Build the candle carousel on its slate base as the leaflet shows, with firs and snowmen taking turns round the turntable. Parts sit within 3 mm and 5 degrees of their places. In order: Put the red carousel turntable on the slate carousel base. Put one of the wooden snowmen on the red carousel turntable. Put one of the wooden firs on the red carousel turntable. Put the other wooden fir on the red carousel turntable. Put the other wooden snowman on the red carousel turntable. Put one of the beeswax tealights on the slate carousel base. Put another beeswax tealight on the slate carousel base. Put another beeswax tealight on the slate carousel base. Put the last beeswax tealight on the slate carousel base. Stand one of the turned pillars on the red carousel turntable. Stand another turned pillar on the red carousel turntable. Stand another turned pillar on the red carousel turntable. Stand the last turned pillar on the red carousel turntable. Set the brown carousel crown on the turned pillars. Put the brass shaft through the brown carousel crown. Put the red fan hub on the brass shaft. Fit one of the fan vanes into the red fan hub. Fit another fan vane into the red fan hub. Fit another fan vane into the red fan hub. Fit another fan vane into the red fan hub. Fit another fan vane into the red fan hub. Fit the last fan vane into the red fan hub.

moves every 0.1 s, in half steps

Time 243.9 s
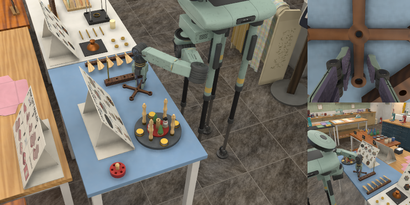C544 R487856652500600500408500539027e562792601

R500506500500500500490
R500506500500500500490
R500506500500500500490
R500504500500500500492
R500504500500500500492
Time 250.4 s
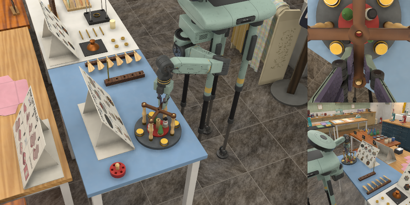C544 R516817571500600500412500547015e591787611

hold
hold
hold
R500500500500500500525
hold
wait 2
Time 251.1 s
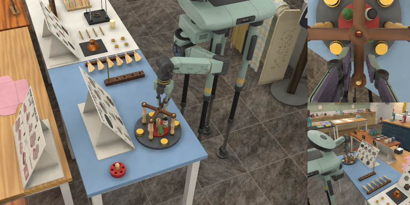C544 R516817571500600500412500547030e591787611

hold
hold
hold
R500494500
R500488500
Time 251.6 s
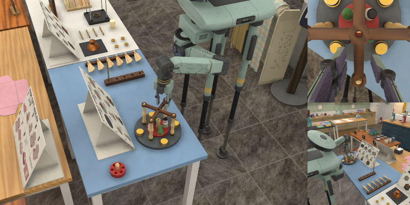C544 R516817571500600500412500547040e591787611

R500478500
R500474500
R500476500
R500484500
R500492500
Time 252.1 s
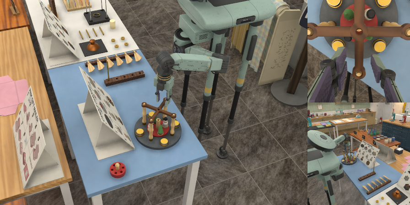C544 R516811571500600500412500547040e590784612

hold
hold
R489492512498500501500
R477486524
R466480539498500501500
